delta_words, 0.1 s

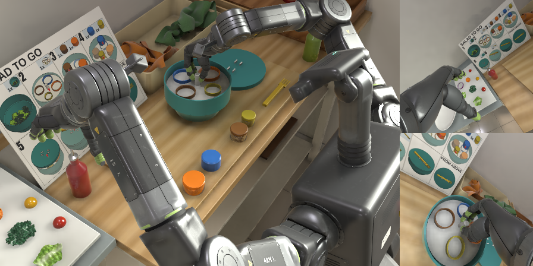R 12 837 1040, 2 100 -2, -72 3 69, 8, tips 14 35 124, 24 57 125, 6 58 125, -10 43 56, -22 42 51. L -207 629 585, 0 100 0, 80 0 -60, 96, tips 15 12 123, 21 -106 124, 4 -106 125, -13 -107 122, -28 -104 102. Base. Camera 962, 2 71 70, 100 -2 0

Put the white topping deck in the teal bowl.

R down 16 near 1 tipaway 1 tipleft 1 close 8t501507498i499496499m500497499r500500500l500500500 L right 0 B500500500
